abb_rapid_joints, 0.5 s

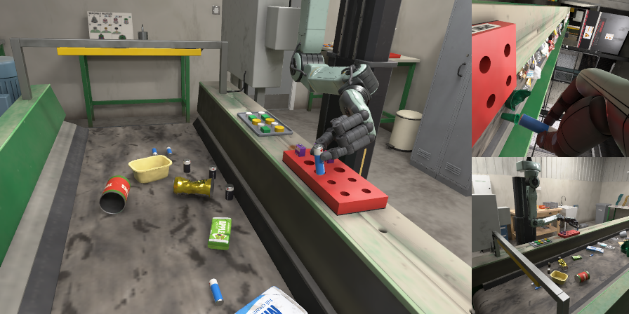R joints -84 -7 107 -52 -45 -13, 297 486 314, 88 14 -45, -10 99 11, 4, tips 21 40 149, 21 70 150, 8 54 75, -14 52 67. Torso joints 791. Base. Camera 681 1051 590, -30 -86 -41, -95 30 5
MoveAbsJ [-83.7,-6.6,107.1,-52.4,-44.8,-13.0], vmax, fine, tool0;
g_MoveTo 3.6;
Set_thumb [20.6,39.5,148.8];
Set_index [21.3,70.2,150.3];
Set_middle [8.4,54.3,75.2];
Set_ring [-13.6,51.8,67.1];
Set_torso [791.3];
Set_base [0.0,0.0,0.0];

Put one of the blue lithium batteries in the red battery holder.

MoveAbsJ [-90.4,-4.6,101.4,-60.8,-42.3,-12.0], vmax, fine, tool0;
g_MoveTo 0.0;
Set_thumb [21.6,47.5,146.8];
Set_index [22.4,62.2,147.3];
Set_middle [8.3,54.3,75.1];
Set_ring [-13.6,51.5,66.9];
